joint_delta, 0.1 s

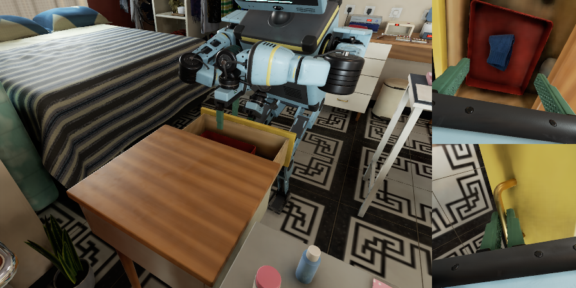R joints 115 4 -114 132 -144 100 33, 349 14 52, 56 9 -82, 81 14 57, 10. L joints 132 17 -91 95 95 -90 -3, 511 28 192, 0 0 -100, 99 17 0, 100. Torso joints 253. Base. Camera 1115 478 620, -63 -52 -58, -64 77 1

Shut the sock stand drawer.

R499501501501499501503490 L511534512528513484496500
